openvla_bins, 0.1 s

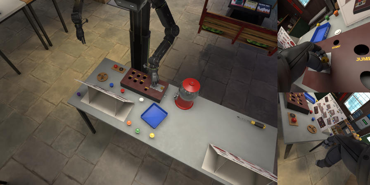R -491 -466 1573, 0 54 84, 21 83 -53, 50, tips 13 8 104, 20 71 106, 5 71 105, -8 34 56, -18 33 50. L 118 -73 1485, 1 55 83, -8 -83 55, 19, tips 14 -23 104, 19 -55 105, 5 -55 104, -8 -34 53, -18 -33 47. Base. Camera 2090, 0 -54 -84

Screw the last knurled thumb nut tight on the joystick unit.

128 128 128 128 128 128 159 128 128 128 128 128 128 128 128 128 128 128 128 128 128 128 129 128 128 128 141 149 9 128 128 128 128 128 128 128 128 128 128 128 128 128 128 128 128 128 128
